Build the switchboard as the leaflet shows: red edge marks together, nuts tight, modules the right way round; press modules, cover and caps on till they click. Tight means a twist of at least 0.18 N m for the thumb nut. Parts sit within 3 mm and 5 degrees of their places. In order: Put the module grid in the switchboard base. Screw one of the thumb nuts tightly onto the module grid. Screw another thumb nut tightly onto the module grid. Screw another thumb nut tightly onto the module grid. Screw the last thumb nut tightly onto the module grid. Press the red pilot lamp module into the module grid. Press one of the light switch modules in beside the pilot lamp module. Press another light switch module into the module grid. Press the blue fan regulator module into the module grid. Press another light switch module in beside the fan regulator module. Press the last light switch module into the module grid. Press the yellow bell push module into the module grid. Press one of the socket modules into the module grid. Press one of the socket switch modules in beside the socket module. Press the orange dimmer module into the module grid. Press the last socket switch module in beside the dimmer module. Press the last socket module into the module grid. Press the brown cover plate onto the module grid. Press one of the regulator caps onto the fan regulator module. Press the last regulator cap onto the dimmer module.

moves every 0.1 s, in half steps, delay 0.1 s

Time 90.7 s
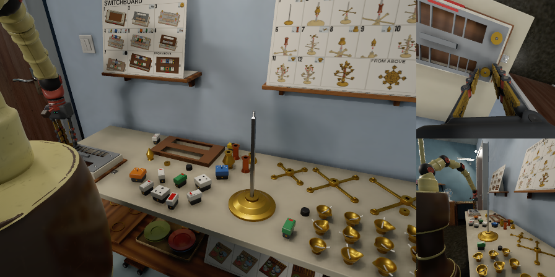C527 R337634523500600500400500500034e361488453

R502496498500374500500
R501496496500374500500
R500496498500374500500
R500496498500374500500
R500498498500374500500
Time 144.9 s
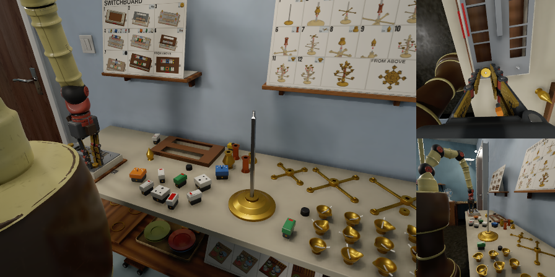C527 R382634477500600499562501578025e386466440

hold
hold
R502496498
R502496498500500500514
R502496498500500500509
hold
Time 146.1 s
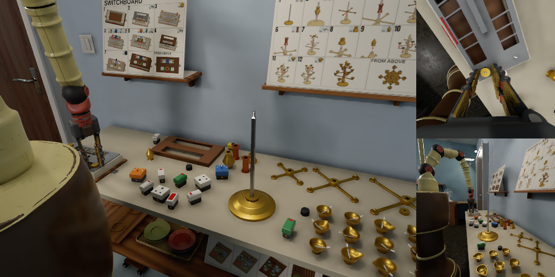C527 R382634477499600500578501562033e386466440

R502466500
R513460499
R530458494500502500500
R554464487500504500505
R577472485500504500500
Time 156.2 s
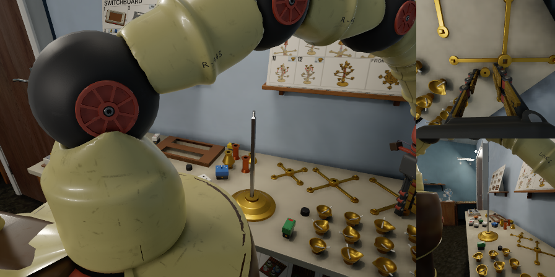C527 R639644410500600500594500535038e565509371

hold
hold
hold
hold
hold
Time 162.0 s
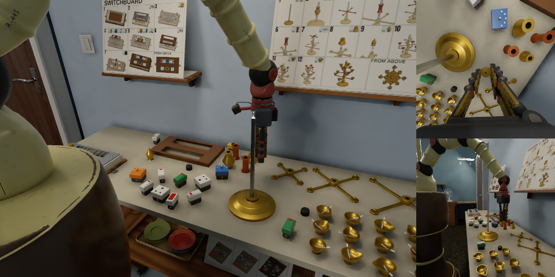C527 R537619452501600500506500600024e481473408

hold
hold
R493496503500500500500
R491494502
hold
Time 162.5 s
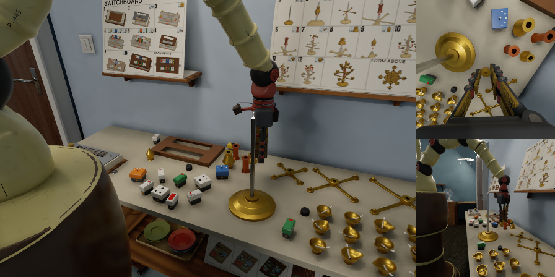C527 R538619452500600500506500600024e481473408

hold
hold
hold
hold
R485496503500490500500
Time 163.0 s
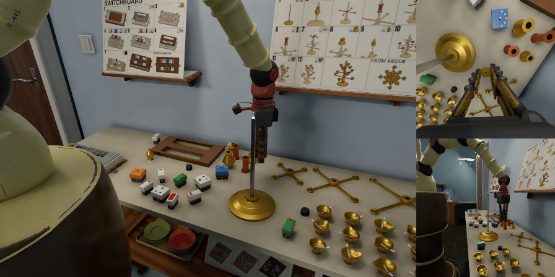C527 R538619452500600500506500600024e481473408

R470496506500476500500
R448496514500456500500
R428496522500436500500
R406496528500418500500
R393496531500408500500
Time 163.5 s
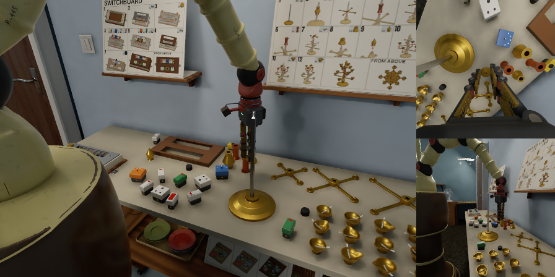C527 R526619456500600500470500595024e476470410

R387498532500404500500
R389498532500402502500
R391500533500402502500
R393502533502402502500
R389502532502402502500
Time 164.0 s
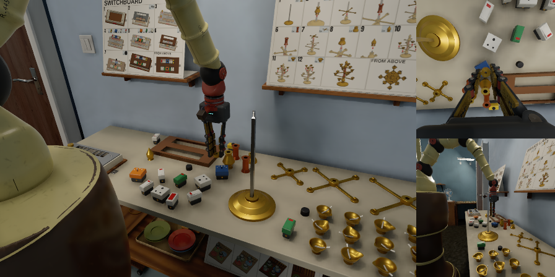C527 R496620465500600500405501531024e459463418

R386502529500402502500
R387500534500402500500
R386502536500402500500
R388502536502402502500
R389500534502402502500
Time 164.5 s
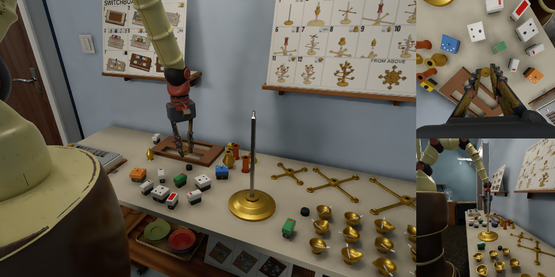C527 R470621473501600499411501454024e446461424

R391498535502402502500
R393498535500402502500
R391498533500402502500
R392500531500402502500
R392500531502400502500
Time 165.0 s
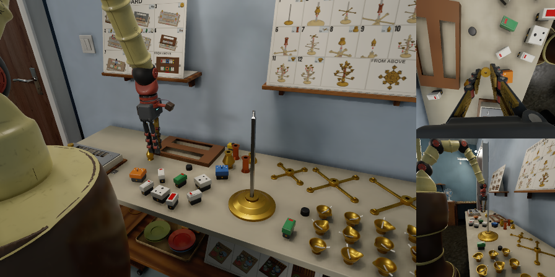C527 R438621482501600499488499401024e426461431

R393500533502400502500
R395500535502402502500
R397500536500402502500
R395500535500402502500
R395502533502404502500
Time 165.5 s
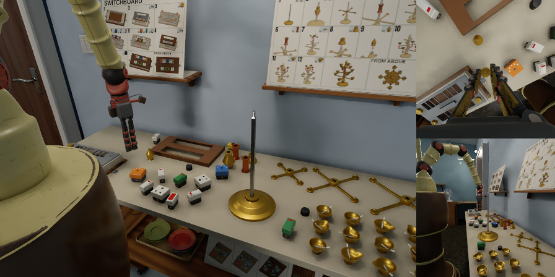C527 R413622490501600499563499422024e412463435

R404508529502414502500
R419512524502426502500
R446520515502448502500
R468524508502468502500
R488522500
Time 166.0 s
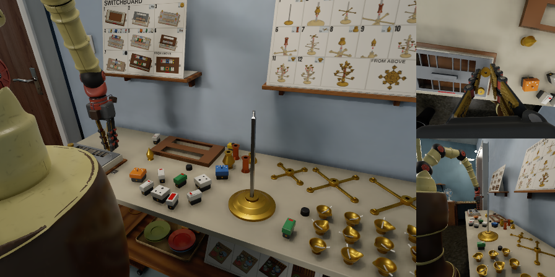C527 R392627497501600500597499475024e398468439

R498512500
R501504496500500500500
R501500496
hold
hold
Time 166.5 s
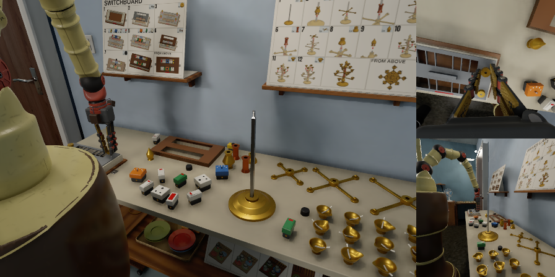C527 R391630497500600500598500479024e397471440

hold
hold
R505496497
hold
hold
R502496498
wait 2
R500498498
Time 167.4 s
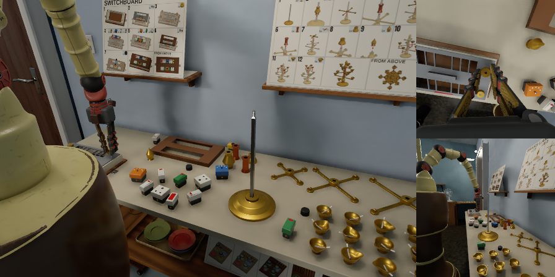C527 R392630497500600500598500479024e397471440

R500500498
R501502496502500500500
R503504496
R503506496
R501506496
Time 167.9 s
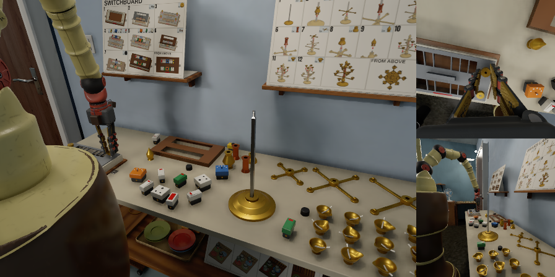C527 R392631497500600500598500479024e397473441

hold
R500502498
hold
hold
hold
R502498498
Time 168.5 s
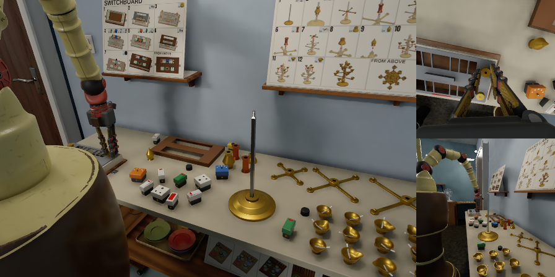C527 R392632497500600500598500479024e397473441

R500500498500506500500
R500500498500548500500
R502498498502594500500
R502498498502622500500
R502498498500626500500
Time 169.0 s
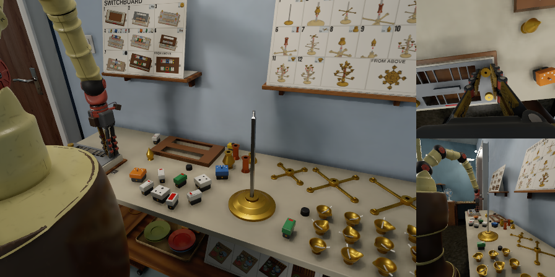C527 R392633496500600501580500440024e397474441

R502498498500626500500
R502498498500626500500
R502498498500626500500
R502498498500626500500
R502498498500626500500
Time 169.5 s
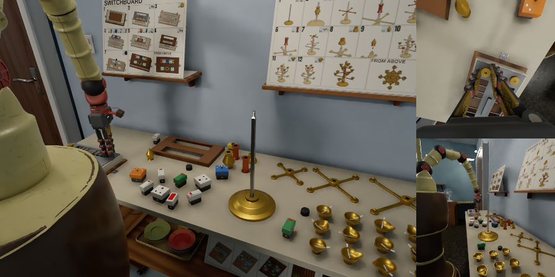C527 R392633496501600500469500405024e397474441

R502498498502626500500
R503498496502624500500
R503498496500624500500
R502498498500626500500
R502498498500626500500
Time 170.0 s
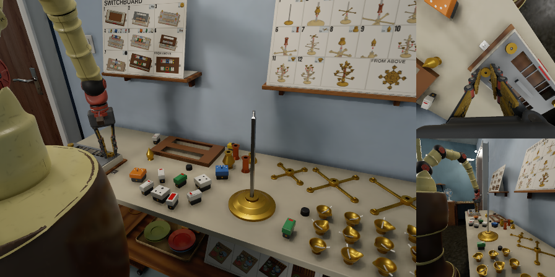C527 R392633496500600500403500474024e397474441

R502498498500626500500
R502498498500626500500
R502498498500626500500
R502496498500626500500
R502498498500626500500
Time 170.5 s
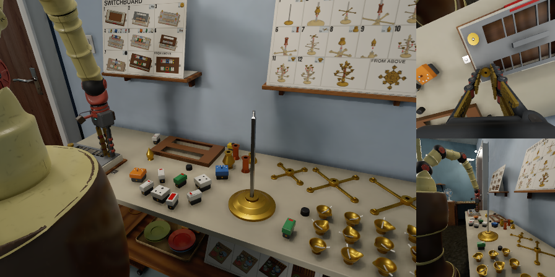C527 R392633496499600499435500576024e398474441

R500498498500626498500
R500498498500626498500
R500498498500624500500
R502498498502626500500
R502498498500618500500
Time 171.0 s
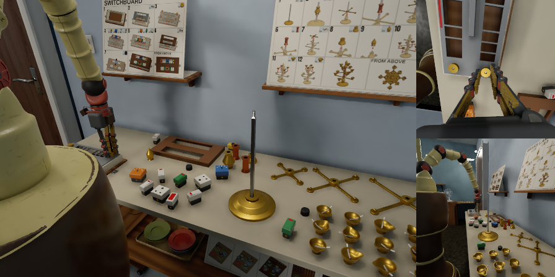C527 R392633496499600500540501592024e397474441

R502498498500576500500
R502498498500530500500
hold
hold
R500498498500500500514
R500498498500500500510
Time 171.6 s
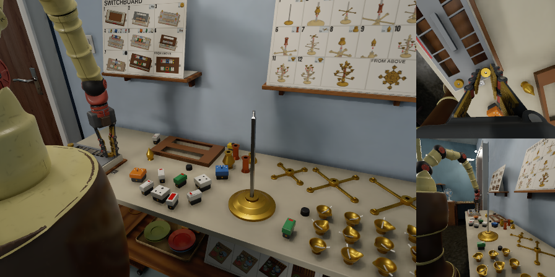C527 R392633496499600500576501565024e398474441

hold
hold
hold
hold
R503496496502492500500
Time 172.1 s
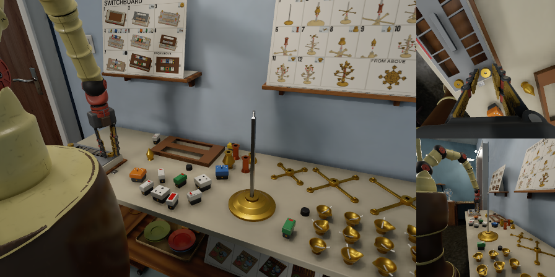C527 R392633496499600500576501565034e397474441

R502496498502450500500
R502496498500406500500
R500496498500382500500
R500498498500376500500
R500496498500374500500
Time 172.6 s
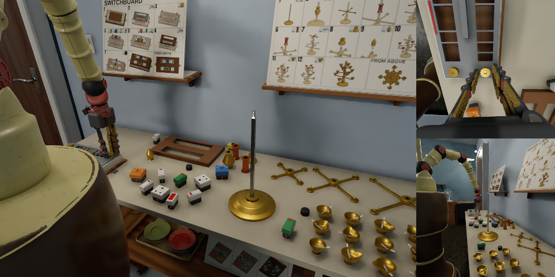C527 R392633496499600500531501595034e398474441

R501496496500374500500
R503494496502374500500
R502496498502374500500
R502496498500374500500
R500496498500374500500
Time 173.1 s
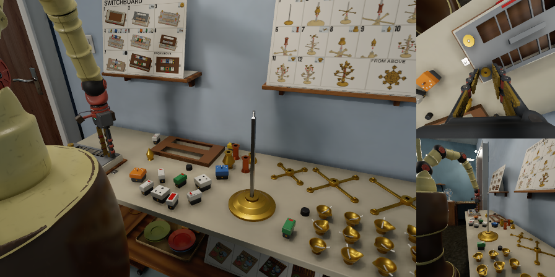C527 R392633496500600500428500569034e397474441

R500496498500374500500
R500496498500374500500
R501496496500374500500
R500496498502374500500
R502496498502374500500
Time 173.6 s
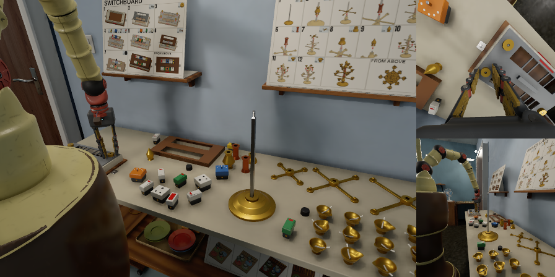C527 R392633496500600500411500455034e397474441

R502496498500374500500
R503496496500374500500
R500496498500374500500
R500496498502374500500
R498494498502374500500
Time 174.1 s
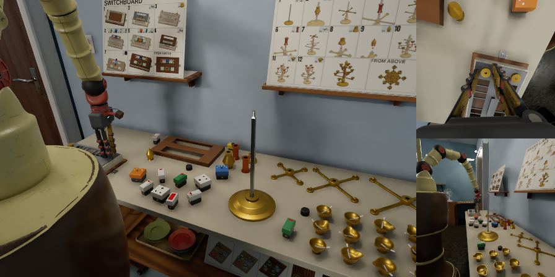C527 R392633496500600500491500400034e397474441

R501496496500374500500
R500496498500374500500
R500496498500376500500
R500496498502386500481
R500496498502426500500
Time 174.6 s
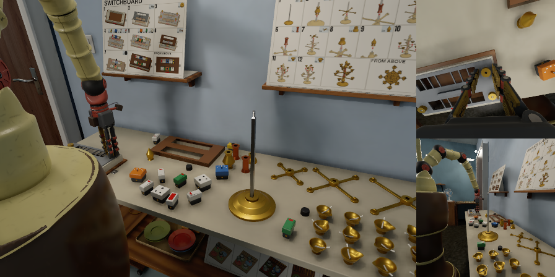C527 R392633497500600500586500448034e397474441

R502496498500470500500
hold
hold
hold
hold
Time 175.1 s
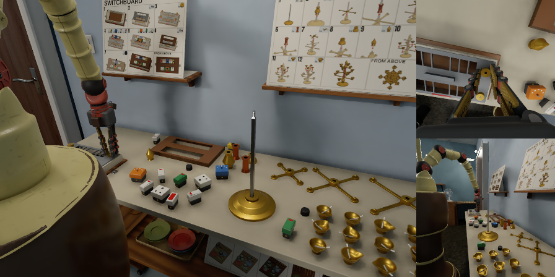C527 R392633497500600500598500479025e397474441

hold
R501496496500508500500
R501496496500548500500
R501496496500594500500
R501498496500620500500
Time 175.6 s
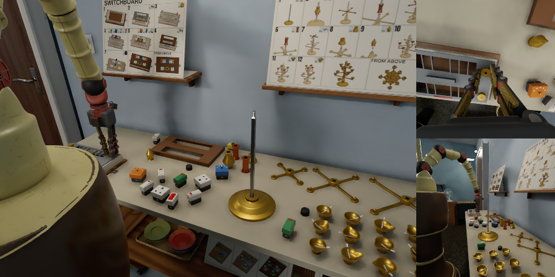C527 R392633497500600500594500467024e397474441

R501498496500624500500
R501498496500626500500
R501498496500626500500
R500498498500626500500
R500498498500626500500
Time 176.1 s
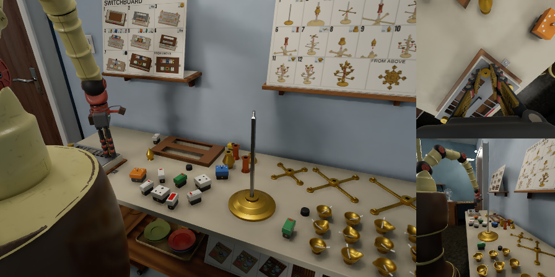C527 R392633496500600500514500401024e397474441

R500498498500626500500
R500498498500626500500
R500498498502626500500
R500498500502626500500
R500498500502626500500
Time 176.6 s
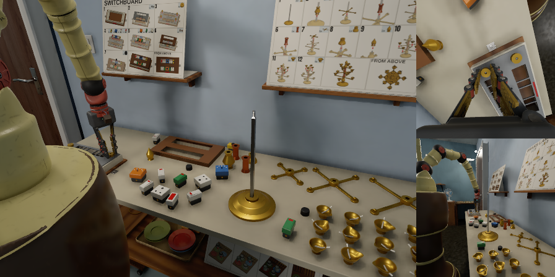C527 R392633496501600500417500445024e397474441

R502498500500626500500
R502498500502626500500
R502498500502626500500
R502496500502626500500
R502496500500626500500
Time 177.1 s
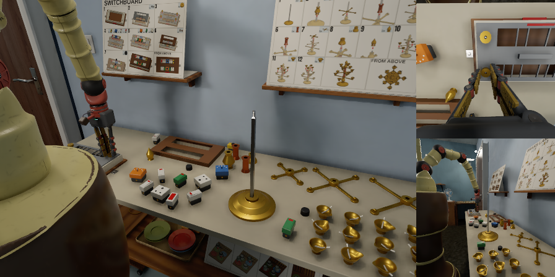C527 R392633496500600499420501560024e397474441

R504496501500626500500
R504496501502626500500
R504496501502626498500
R502496498500626498500
R502496498500626498500
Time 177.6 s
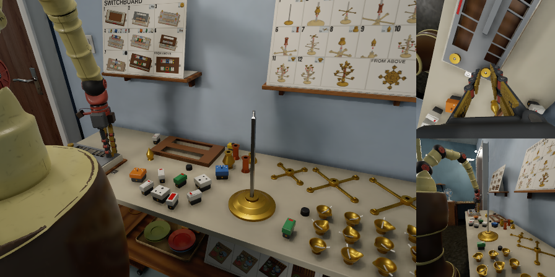C527 R391633496499600499508501600024e398474441

R504496499500616500500
R504496499500574500500
R502496498500530498500
hold
hold
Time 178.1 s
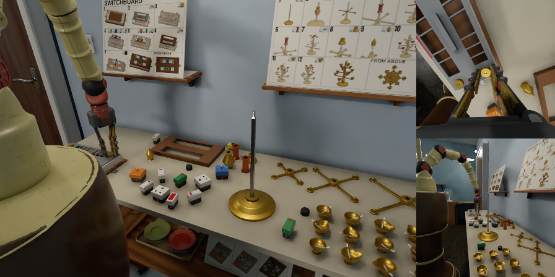C527 R392633496500600500576501565024e397474441

R502496498502500500515
R502496498502500500510
hold
hold
hold
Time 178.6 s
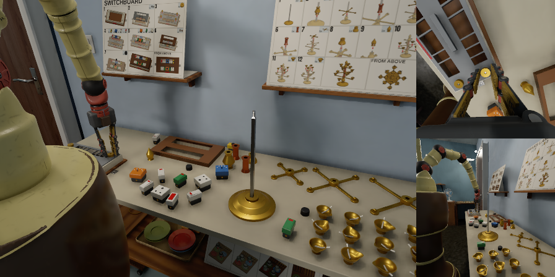C527 R392633497499600500576500565031e398474441

hold
R501496496500490500500
R503496496500450500500
R503496496500406500500
R502496498500382500500
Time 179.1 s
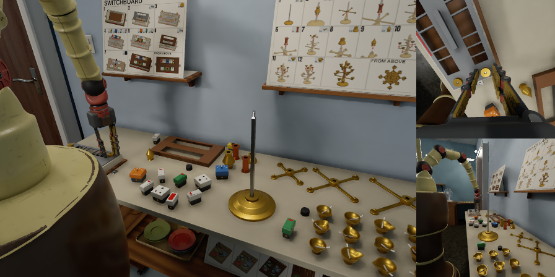C527 R392633496500600500567500575034e397474441

R500498498500376500500
R500498498500374500500
R501496496500374500500
R503496496500374500500
R503496496500374500500
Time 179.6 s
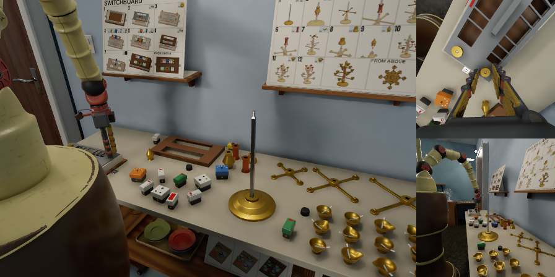C527 R392633496500600500465500594034e397474441

R500498498500374500500
R500496498500374500500
R500496498500374500500
R500496498500374500500
R500496498500374500500
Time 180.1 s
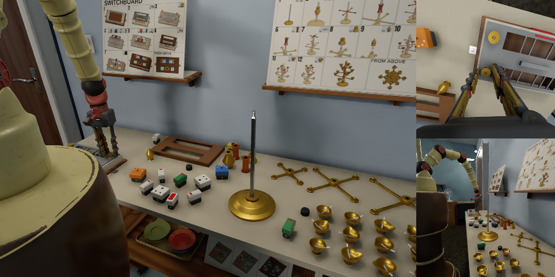C527 R392633496501600500400501498034e397474441

R502496498500374500500
R502496498500374500500
R502496498500376500500
R500496498500376500500
R500496498500374500500
